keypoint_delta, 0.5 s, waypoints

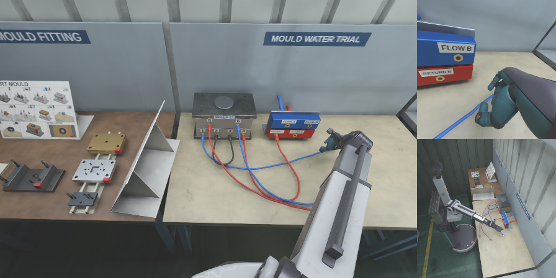R 547 754 623, -32 92 20, 65 6 76, 14, tips 17 24 104, 17 72 105, 7 36 87, -9 32 78, -18 32 70. Base. Camera 823, 0 75 66, 100 0 0

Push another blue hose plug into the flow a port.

R559532506499500488486499487i500500501m500500500r500500499l500500501 B500500500
